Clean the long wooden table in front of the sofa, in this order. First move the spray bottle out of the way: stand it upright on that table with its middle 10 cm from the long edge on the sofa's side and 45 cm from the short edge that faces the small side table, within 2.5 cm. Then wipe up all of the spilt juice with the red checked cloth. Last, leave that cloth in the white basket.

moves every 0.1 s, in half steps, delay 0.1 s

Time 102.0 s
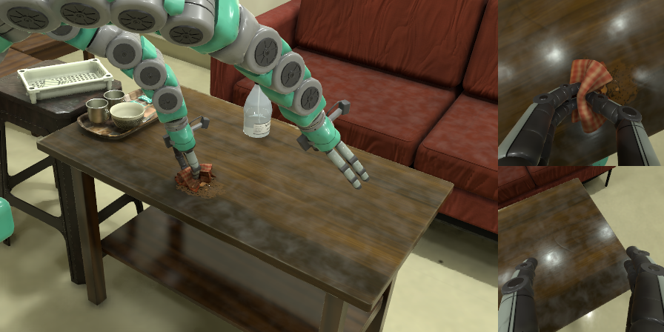C533 R558664510549582531553500415126t500425646i512574646m488574647e483568461 L476708561525596508549495413000t500514644i512496647m488498645e410603544

hold
L500502494
L506504476
L512506460
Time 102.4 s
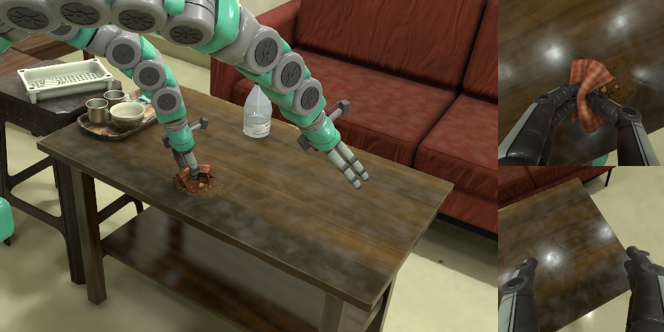C533 R558664510549582530553500415126t500425646i512574646m488574647e483568461 L476708560525597508549495413000t500514644i512496647m488498645e410602544

L524504452
L532504455
L542504466
L545504478
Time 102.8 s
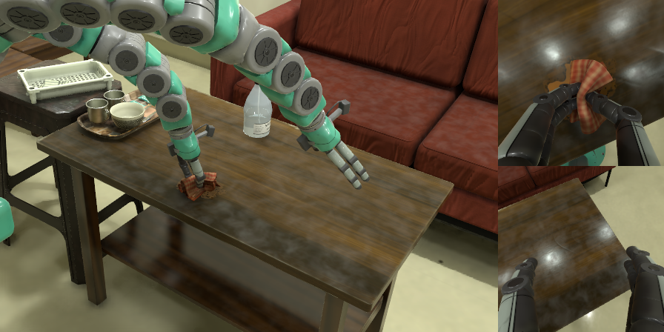C533 R558664510549582530553500415126t500425646i512574646m488574647e483568461 L481709551524597508549495413000t500514644i512496647m488498645e413603538

L538504498
L526506514
L504504529
L485502535
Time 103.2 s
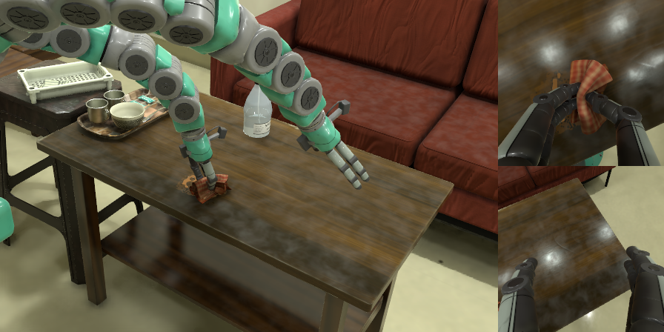C533 R558664510549582530553500415126t500425646i512574646m488574647e483568461 L488709551524597507548495413000t500514644i512496647m488498645e416609538

L469502531
L461502519
L465504497
L476502479
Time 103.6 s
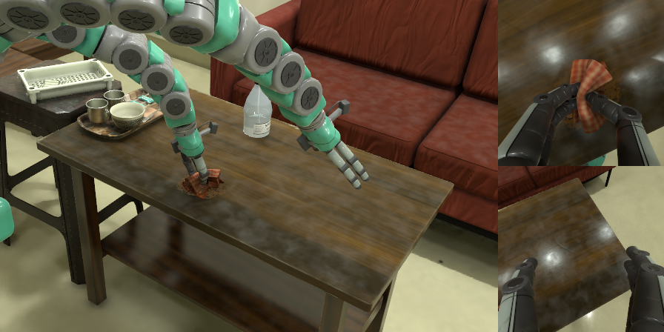C533 R558664510549582531553500415126t500425646i512574646m488574647e483568461 L481709556525597508549494413000t500514644i512496647m488498645e413605541

L498504467
L519504464
L537504472
L545504484e517542498
